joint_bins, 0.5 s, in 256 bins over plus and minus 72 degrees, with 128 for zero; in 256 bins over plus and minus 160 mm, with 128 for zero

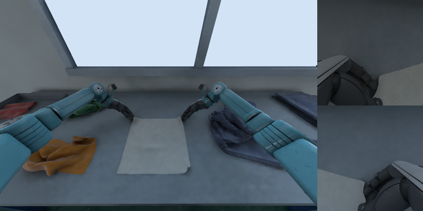R joints 78 25 -54 48 94 -85 39, 605 -145 34, -57 68 -45, 69 10 -72, 18, tips 15 31 125, 21 63 125, 5 64 124. L joints 84 30 -73 49 110 -77 38, 604 153 35, -56 -69 -46, -69 9 71, 19, tips 15 -30 124, 21 -64 125, 4 -64 124. Torso joints 205. Base. Head 0 40. Camera 197 0 467, 77 0 -64, 0 -100 0

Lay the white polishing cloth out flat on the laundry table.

127 137 130 140 125 131 122 76 128 126 128 128 130 128 128 131 128 128 137 130 138 124 132 122 76 128 130 128 128 126 128 128 125 129 128 128 128 128 128 128
